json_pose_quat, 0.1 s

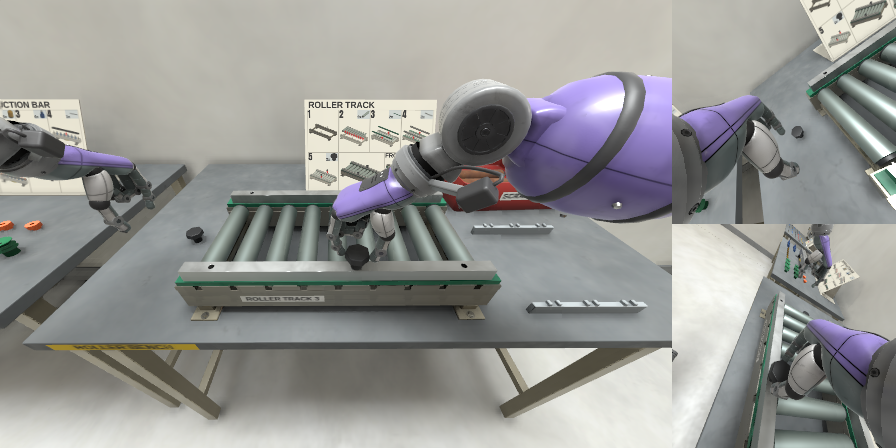R 448 -32 950, 0 0 -100, 26 97 0, 24, tips 14 19 125, 15 72 126, 6 44 70, -10 41 62. L 527 358 967, 0 0 -100, -100 -1 0, 33, tips 15 -13 124, 15 -80 126, 6 -43 74, -10 -40 66. Base. Head 0 39. Camera 202 0 1204, 78 0 -63, 0 -100 0
{"right": {"position": [0.448, -0.032, 0.950], "rotation": [0.001, 0.132, 0.991, 0.001], "gripper": 0.024, "thumb": [0.014, 0.019, 0.125], "index": [0.015, 0.072, 0.126], "middle": [0.006, 0.044, 0.070], "ring": [-0.010, 0.041, 0.062]}, "left": {"position": [0.527, 0.358, 0.967], "rotation": [0.002, 0.710, -0.704, 0.001], "gripper": 0.033, "thumb": [0.015, -0.013, 0.124], "index": [0.015, -0.080, 0.126], "middle": [0.006, -0.043, 0.074], "ring": [-0.010, -0.040, 0.066]}, "base": [0.000, 0.000, 0.000], "head": [0.001, 0.678]}

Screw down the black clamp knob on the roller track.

{"right": {"gripper": 0.027, "thumb": [0.008, 0.018, 0.125], "index": [0.022, 0.073, 0.126], "middle": [0.006, 0.044, 0.069]}, "left": {"gripper": 0.034, "thumb": [0.016, -0.013, 0.124], "middle": [0.006, -0.044, 0.073], "ring": [-0.010, -0.040, 0.065]}}
